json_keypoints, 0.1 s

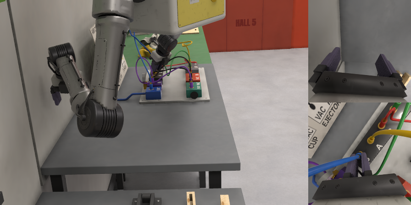R 495 -474 101, 55 -10 -83, -17 -98 0, 13. L 308 223 188, 13 -20 -97, -86 -51 -1, 94. Base. Camera -772 1081 665, 60 -72 -35, -78 -62 -6
{"right": {"points": [428.5, -461.9, 199.7, 497.8, -457.6, 100.5, 492.0, -490.0, 100.5]}, "left": {"points": [291.7, 246.9, 304.1, 258.4, 193.9, 187.0, 356.8, 251.5, 188.4]}, "base": [0.0, 0.0, 0.000]}

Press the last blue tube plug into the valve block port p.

{"right": {"points": [428.4, -461.5, 199.0, 496.6, -463.5, 99.8, 493.1, -483.2, 99.8]}, "left": {"points": [291.7, 246.9, 304.1, 258.4, 193.7, 187.0, 356.8, 251.3, 188.3]}, "base": [0.1, 0.0, 0.000]}
